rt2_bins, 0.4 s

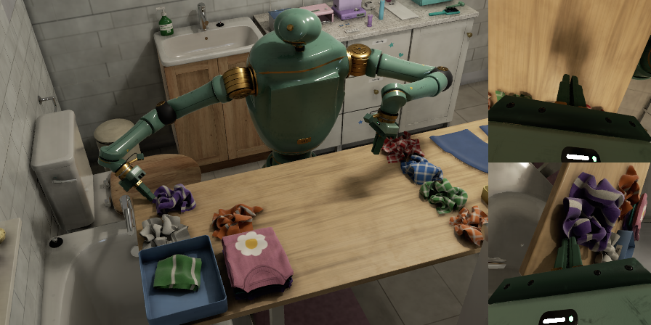R 283 -647 20, 49 54 -69, 47 51 72, 2. L 445 164 138, 9 -26 -96, -100 0 -9, 4. Base. Camera 1736 -585 1243, -77 16 -62, 26 96 -7

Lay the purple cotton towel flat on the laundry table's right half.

0 127 128 145 124 132 122 247 128 128 128 128 128 128 239 128 128 128
